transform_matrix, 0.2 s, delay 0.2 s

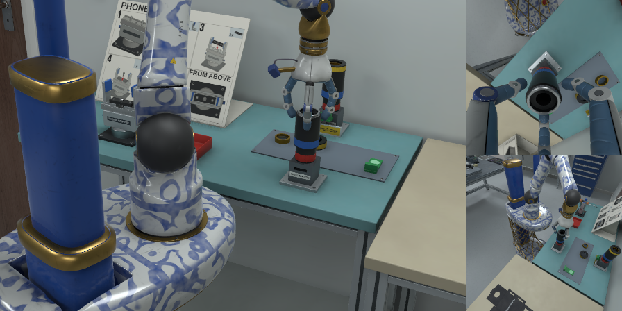R 443 -42 1014, -1 -1 -100, 82 57 -2, 64, tips 0 -40 147, 35 20 147, -35 20 147. Base. Camera -692 -869 1619, 65 61 -45, 69 -73 2
matrix: -0.569 0.822 -0.012 0.443 0.822 0.569 -0.009 -0.042 -0.001 -0.016 -1.000 1.014; gripper: 0.064; thumb: 0.000 -0.040 0.147; index: 0.035 0.020 0.147; middle: -0.035 0.020 0.147
base: 0.000 0.000 0.000

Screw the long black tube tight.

matrix: -1.000 0.017 -0.008 0.443 0.017 1.000 -0.009 -0.042 0.008 -0.010 -1.000 1.014; gripper: 0.063; thumb: 0.000 -0.038 0.147; index: 0.033 0.019 0.147; middle: -0.033 0.019 0.147
